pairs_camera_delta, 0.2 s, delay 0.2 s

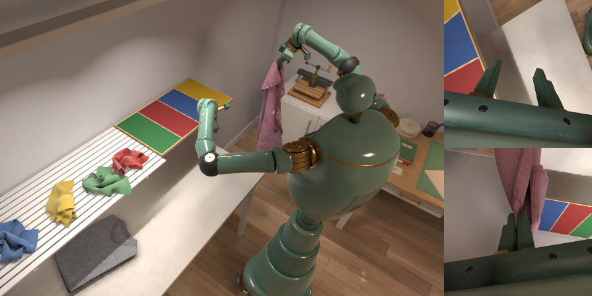R 279 -414 1543, -35 40 85, -32 80 -50, 3. L -39 -111 1543, 11 29 95, 25 92 -31, 50. Base. Camera 2302, 8 -71 -70

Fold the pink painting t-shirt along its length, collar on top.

R: position x=+0 y=+0 z=-2 rotation rx=+0.1 ry=-0.1 rz=+0.0 grip=+2 | L: position x=+0 y=+1 z=-1 rotation rx=+0.1 ry=+0.0 rz=+0.0 | base forward=-27 left=+63 turn_left=+12.0
